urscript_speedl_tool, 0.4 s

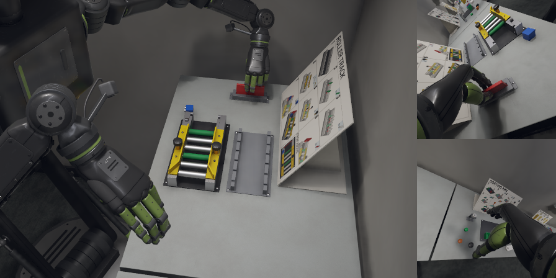R -119 618 460, 0 100 0, 89 0 -47, 96, tips 15 -12 123, 21 106 124, 4 106 125, -13 107 122, -28 104 102. L 151 943 1226, 0 100 -1, 13 1 99, 4, tips 15 -37 125, 25 -55 126, 6 -56 125, -10 -40 63, -21 -39 56. Base. Camera 991, 1 70 72, 100 -1 0

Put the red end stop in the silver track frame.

speedl(in_tool([0.000, 0.000, 0.000, 0.00, 0.00, 0.00]), a=5) # right
rq_move(0) # right
set_thumb([0.000, 0.000, 0.000]) # right
set_index([0.000, 0.000, 0.000]) # right
set_middle([0.000, 0.000, 0.000]) # right
set_ring([0.000, 0.000, 0.000]) # right
set_little([0.000, 0.000, 0.000]) # right
speedl(in_tool([0.014, -0.016, -0.081, 0.00, 0.00, 0.00]), a=5) # left
rq_move(255) # left
set_thumb([-0.002, 0.003, -0.001]) # left
set_index([-0.003, 0.003, -0.001]) # left
set_middle([0.001, 0.004, -0.002]) # left
set_ring([0.000, 0.000, -0.007]) # left
set_little([-0.001, -0.003, -0.006]) # left
set_base([0.000, 0.000, 0.000])
